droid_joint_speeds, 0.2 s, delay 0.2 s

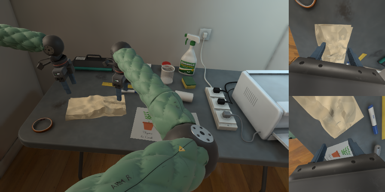R joints 70 1 -84 76 69 -90 132, 764 263 131, 0 0 -100, 85 52 0, 70. L joints 41 79 -59 121 73 -69 -2, 601 455 131, 13 -12 -98, 68 74 0, 70. Torso joints 685. Camera 348 -307 685, 55 55 -63, 74 -67 6

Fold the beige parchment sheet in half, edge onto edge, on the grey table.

[0.02, 0.12, 0.05, 0.15, 0.03, -0.07, 0.01, 0.36, 0.05, 0.01, 0.05, -0.02, 0.08, -0.08, -0.05, 0.37, -0.001]
